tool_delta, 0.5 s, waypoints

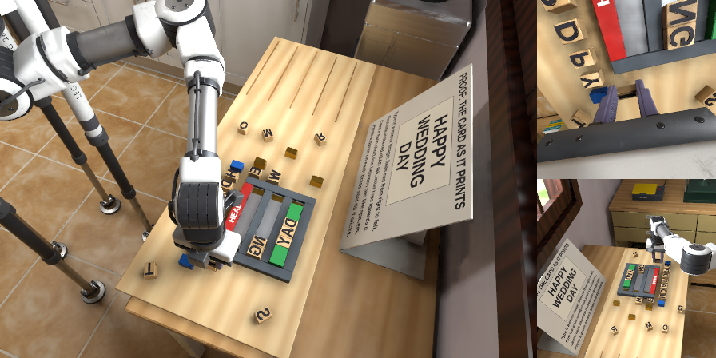R -72 662 250, 0 100 1, 94 0 -34, 29. Base. Camera 710, 6 82 56, 100 -7 0

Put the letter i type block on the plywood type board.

R500500516500500500511 B500500500
